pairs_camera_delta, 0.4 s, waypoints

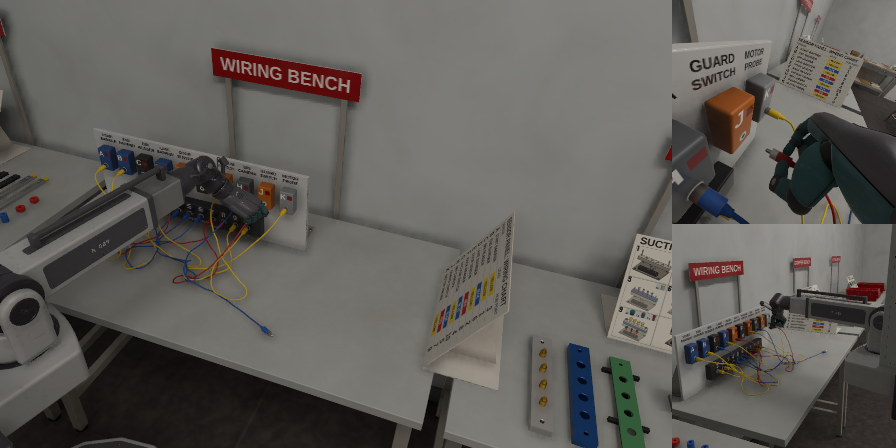R -246 -18 1516, 5 57 82, 95 23 -22, 0, tips 19 36 104, 19 59 104, 7 33 70, -8 28 64, -17 31 56. Base. Camera 1047, 6 -81 -58

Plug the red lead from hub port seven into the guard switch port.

position x=+16 y=-18 z=+21 rotation rx=-0.3 ry=+0.7 rz=+0.0 thumb thumb_x=+0 thumb_y=+5 thumb_z=-3 index index_x=+1 index_y=-6 index_z=-3 middle middle_x=+0 middle_y=+0 middle_z=+0 ring ring_x=+0 ring_y=+0 ring_z=+0 little little_x=+1 little_y=+0 little_z=+1 | base forward=+0 left=+1 turn_left=+0.0
